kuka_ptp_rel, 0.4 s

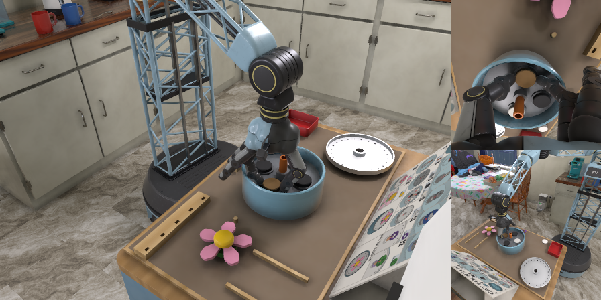R joints 56 88 52 67 109 -56 -15, 765 -401 91, 0 0 -100, -94 -34 0, 40, tips 0 -33 176, 30 114 166, 0 31 178, -30 117 163. Torso joints 781. Camera 1179 -950 666, -59 57 -58, 71 70 -4

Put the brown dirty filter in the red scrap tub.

PTP_REL {A1 0.16, A2 -0.36, A3 0.06, A4 0.46, A5 0.04, A6 -0.07, A7 0.18}
GRIP(25.7)
SET_ring({ring_x 0.0, ring_y 1.3, ring_z -2.3})
